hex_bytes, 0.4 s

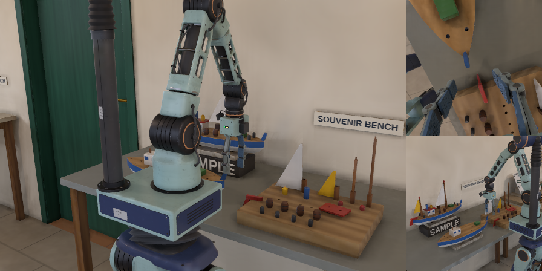R 104 496 1410, 0 100 1, 63 -1 78, 75. Base. Camera 609, 0 26 97, 100 1 0

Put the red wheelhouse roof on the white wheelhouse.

34F8D988480F7F283A752800800800
